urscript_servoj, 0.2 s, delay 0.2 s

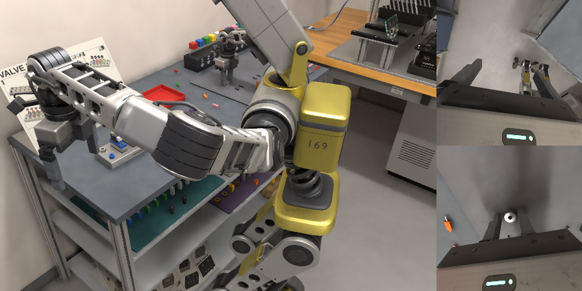R joints 73 80 -88 59 -85 76 -1, 370 -634 20, 0 0 -100, -35 -94 0, 36. L joints -14 124 28 95 124 -96 20, 384 383 317, 0 0 -100, 0 -100 0, 110. Torso joints 383. Base. Camera -65 878 805, 24 -77 -59, -95 -30 1
servoj([1.2692, 1.3986, -1.5307, 1.0306, -1.4806, 1.3235, -0.0202]) # right
rq_move(172) # right
servoj([-0.2496, 2.1695, 0.4881, 1.6558, 2.1657, -1.6808, 0.3432]) # left
rq_move(0) # left
set_torso([0.383])
set_base([0.000, 0.000, 0.0000])

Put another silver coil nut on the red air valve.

servoj([1.2757, 1.4028, -1.5270, 1.0371, -1.4857, 1.3312, -0.0163]) # right
rq_move(225) # right
servoj([-0.2505, 2.1709, 0.4889, 1.6547, 2.1666, -1.6811, 0.3432]) # left
